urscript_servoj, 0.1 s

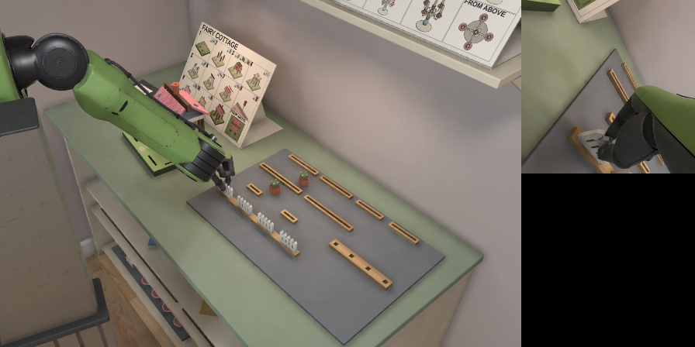R joints -22 42 93 -87 74, 218 -525 870, -45 -12 -89, 29 -96 -2, 0, tips 15 41 124, 16 57 125, 6 44 68, -10 40 59. Torso joints 871. Base. Camera -852 -162 1859, 70 -31 -64, -40 -92 1
servoj([-0.3913, 0.7364, 1.6286, -1.5182, 1.2979])
rq_move(255)
set_thumb([0.015, 0.041, 0.124])
set_index([0.016, 0.057, 0.125])
set_middle([0.006, 0.044, 0.068])
set_ring([-0.010, 0.040, 0.059])
set_torso([0.871])
set_base([0.000, 0.000, 0.0000])

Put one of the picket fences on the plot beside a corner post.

servoj([-0.3920, 0.7375, 1.6319, -1.5210, 1.2983])
set_thumb([0.016, 0.054, 0.120])
set_index([0.018, 0.044, 0.121])
set_middle([0.006, 0.044, 0.065])
set_ring([-0.010, 0.041, 0.057])
set_base([0.000, 0.000, -0.0002])
